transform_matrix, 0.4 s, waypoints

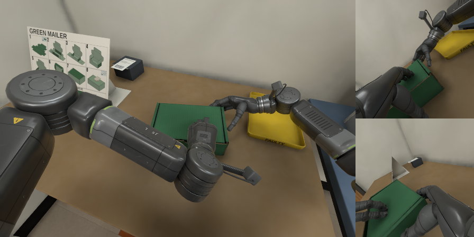R 568 -154 840, -42 76 -50, 87 49 0, 96, tips 15 -12 123, 21 107 124, 4 106 125, -12 107 122, -28 103 103. L 448 -89 845, 37 -8 -93, -90 21 -38, 96, tips 15 12 123, 21 -107 124, 3 -110 124, -13 -107 122, -28 -102 104. Base. Head 0 37. Camera 163 -1 1262, 69 0 -73, 0 -100 0
right matrix: -0.245 0.872 -0.424 0.568 0.434 0.490 0.756 -0.154 0.867 0.001 -0.498 0.840; gripper: 0.096; thumb: 0.015 -0.012 0.123; index: 0.021 0.107 0.124; middle: 0.004 0.106 0.125; ring: -0.012 0.107 0.122; little: -0.028 0.103 0.103
left matrix: -0.222 -0.904 0.366 0.448 -0.975 0.206 -0.083 -0.089 0.000 -0.375 -0.927 0.845; gripper: 0.096; thumb: 0.015 0.012 0.123; index: 0.021 -0.107 0.124; middle: 0.003 -0.110 0.124; ring: -0.013 -0.107 0.122; little: -0.028 -0.102 0.104
base: 0.000 0.000 0.000
head: 0.001 0.645

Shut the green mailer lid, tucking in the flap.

right matrix: -0.241 0.871 -0.427 0.527 0.436 0.490 0.755 -0.170 0.867 -0.005 -0.498 0.840; index: 0.021 0.105 0.124; little: -0.028 0.104 0.102
left matrix: -0.229 -0.908 0.351 0.406 -0.973 0.213 -0.084 -0.106 0.002 -0.361 -0.933 0.841; gripper: 0.091; index: 0.021 -0.105 0.124; middle: 0.004 -0.103 0.126; little: -0.028 -0.104 0.103
